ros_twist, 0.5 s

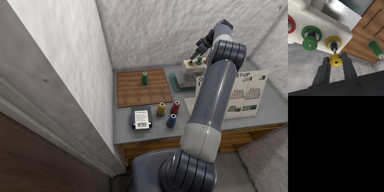R 691 -257 247, 27 30 -91, -73 68 1, 26. Base. Head -7 54. Camera 14 143 818, 58 -7 -81, -13 -99 0

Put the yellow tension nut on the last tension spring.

twist: {linear: {x: 0.000, y: 0.001, z: -0.010}, angular: {x: 0.00, y: 0.00, z: 0.00}}
gripper: {position: 0.000}
cmd_vel: {linear: {x: 0.000, y: 0.000}, angular: {z: 0.000}}
head: {pan: 0.00, tilt: 0.00}
